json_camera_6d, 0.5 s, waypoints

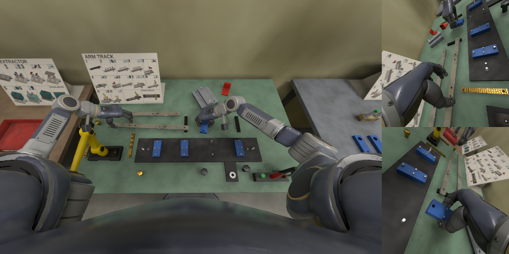R 77 -12 772, 0 46 89, -98 -18 10, 34, tips 15 21 124, 24 70 125, 7 71 125, -10 42 56, -22 41 51. L -350 -19 702, 0 47 88, -87 44 -23, 62, tips 15 -8 124, 24 -85 125, 7 -85 125, -10 -40 66, -21 -39 59. Base. Head 0 62. Camera 745, 0 -47 -88
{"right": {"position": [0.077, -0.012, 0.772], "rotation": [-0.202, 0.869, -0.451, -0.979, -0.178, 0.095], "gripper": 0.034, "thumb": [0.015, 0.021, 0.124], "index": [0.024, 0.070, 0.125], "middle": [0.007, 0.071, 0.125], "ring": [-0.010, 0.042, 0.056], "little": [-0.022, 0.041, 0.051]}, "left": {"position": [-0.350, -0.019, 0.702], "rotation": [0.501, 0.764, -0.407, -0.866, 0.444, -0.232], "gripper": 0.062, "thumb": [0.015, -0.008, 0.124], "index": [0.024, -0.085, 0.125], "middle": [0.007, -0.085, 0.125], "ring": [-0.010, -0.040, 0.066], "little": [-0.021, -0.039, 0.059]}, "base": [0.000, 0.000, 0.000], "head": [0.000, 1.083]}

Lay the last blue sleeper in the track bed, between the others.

{"right": {"position": [0.112, 0.086, 0.698], "rotation": [-0.006, 0.879, -0.476, -1.000, -0.005, 0.003], "gripper": 0.020, "thumb": [0.017, 0.044, 0.118], "index": [0.022, 0.058, 0.123], "middle": [0.005, 0.058, 0.122], "ring": [-0.010, 0.042, 0.056], "little": [-0.021, 0.041, 0.051]}, "left": {"position": [-0.350, -0.020, 0.702], "rotation": [0.501, 0.764, -0.406, -0.865, 0.444, -0.233], "gripper": 0.062, "thumb": [0.015, -0.008, 0.124], "index": [0.024, -0.085, 0.125], "middle": [0.007, -0.085, 0.125], "ring": [-0.010, -0.040, 0.066], "little": [-0.021, -0.039, 0.059]}, "base": [0.000, 0.000, 0.000], "head": [0.001, 1.081]}
